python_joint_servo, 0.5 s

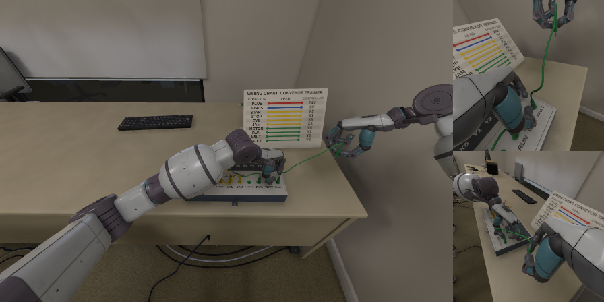R joints 52 62 -9 104 98 -82 -14, 626 -384 214, -25 26 -93, 74 67 -1, 0, tips 25 44 133, 27 69 135, 9 56 79. L joints 74 20 -61 106 49 -64 35, 624 -200 80, -22 -30 -93, -76 65 -3, 12, tips 24 -35 133, 26 -81 135, 9 -55 93. Torso joints 415. Base. Head 0 45. Camera 225 0 629, 71 0 -71, 0 -100 0
right.servo_j([0.899, 1.078, -0.163, 1.812, 1.712, -1.430, -0.240])
right.gripper.move(0.000)
right.move_thumb(0.025, 0.044, 0.133)
right.move_index(0.027, 0.069, 0.135)
right.move_middle(0.009, 0.056, 0.079)
left.servo_j([1.294, 0.344, -1.072, 1.842, 0.847, -1.121, 0.615])
left.gripper.move(0.012)
left.move_thumb(0.024, -0.035, 0.133)
left.move_index(0.026, -0.081, 0.135)
left.move_middle(0.009, -0.055, 0.093)
torso.move(0.415)
base.move(0.000, 0.000, 0.000)
head.move(-0.001, 0.787)

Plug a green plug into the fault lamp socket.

right.servo_j([0.910, 1.072, -0.172, 1.812, 1.707, -1.432, -0.234])
right.gripper.move(0.001)
right.move_thumb(0.028, 0.062, 0.125)
right.move_index(0.031, 0.052, 0.124)
left.servo_j([1.381, 0.380, -0.996, 1.878, 0.968, -1.212, 0.603])
left.move_index(0.025, -0.081, 0.135)
